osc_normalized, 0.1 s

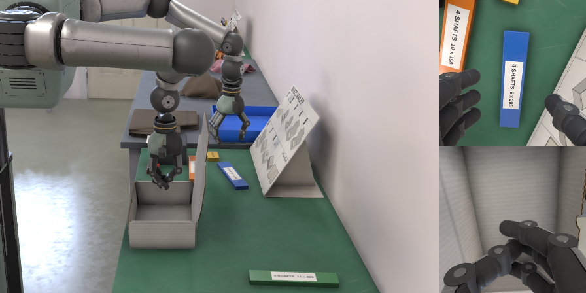R 368 7 132, 1 0 -100, -100 0 -1, 0, tips 0 1 142, 23 -3 143, 0 12 149, -23 -4 143. L 575 387 132, 0 0 -100, 98 22 0, 66, tips 0 43 145, 23 -41 146, 0 -41 147, -23 -41 147. Base. Camera 392 -1400 758, 8 93 -35, 100 -7 4

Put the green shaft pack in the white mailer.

[-0.005, -0.053, 0.003, -0.001, 0.001, 0.035, 1.00, 0.000, -0.088, 0.022, 0.000, 0.065, 0.013, 0.000, 0.072, 0.013, 0.000, 0.064, 0.013, 0.000, 0.000, 0.000, 0.000, 0.000, 0.000, -0.07, 0.000, 0.000, 0.000, 0.000, 0.000, 0.000, 0.000, 0.000, 0.000, 0.000, 0.000, 0.000, 0.000, 0.000, 0.000]
